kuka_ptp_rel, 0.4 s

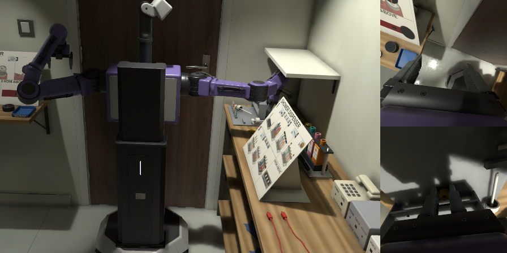R joints 87 111 90 84 -39 -114 -79, 279 -657 25, 0 23 -97, -100 1 0, 26. L joints 106 123 126 138 -20 -138 -101, 257 449 252, 41 14 -90, 19 -98 -7, 94. Torso joints 626. Base. Camera -1715 -136 828, 91 -5 -41, -3 -100 5

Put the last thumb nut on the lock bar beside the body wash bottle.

R: PTP_REL {A1 0.35, A2 -2.48, A3 -0.36, A4 -6.39, A5 0.31, A6 -1.20, A7 -3.19}
R: GRIP(0.0)
